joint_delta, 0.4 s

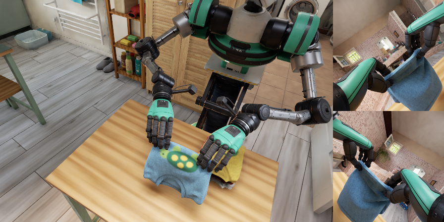R joints 59 39 -54 97 25 -32 37, 669 -65 242, 57 29 -77, 68 34 64, 3, tips 16 39 124, 20 57 126, 3 56 125, -13 50 122, -28 52 110. L joints 51 30 -44 99 13 -42 38, 668 58 240, 60 -21 -77, -73 26 -64, 3, tips 15 -39 123, 21 -58 126, 4 -56 125, -13 -52 122, -28 -52 109. Torso joints 245. Base. Camera 1010 83 745, -65 -29 -70, -46 88 6

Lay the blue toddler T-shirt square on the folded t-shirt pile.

R499502501501501501500497t502523490i499484494m501492496r500499500l500500500 L501499499500499498500497t503477490i499516494m500507497r501501499l500500500 B466572500
